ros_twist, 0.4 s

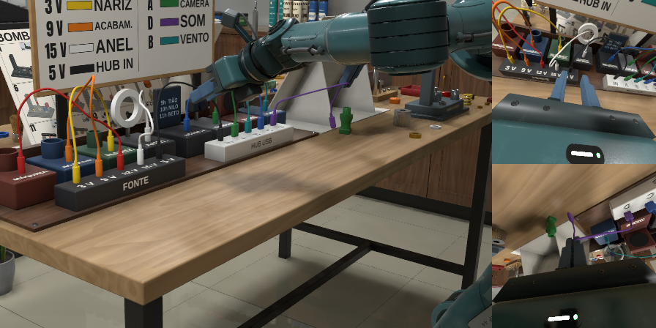R 485 -140 151, 51 -19 -84, 35 94 0, 2. L 496 374 182, 86 -5 -50, -6 -100 -1, 26. Base. Camera -236 1257 385, 56 -78 -27, -81 -59 3

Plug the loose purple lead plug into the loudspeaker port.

right_twist: {linear: {x: 0.000, y: 0.000, z: 0.000}, angular: {x: 0.00, y: 0.00, z: 0.00}}
right_gripper: {position: 0.000}
left_twist: {linear: {x: 0.000, y: 0.000, z: 0.000}, angular: {x: 0.00, y: 0.00, z: 0.00}}
left_gripper: {position: 0.026}
cmd_vel: {linear: {x: 0.000, y: 0.000}, angular: {z: 0.000}}
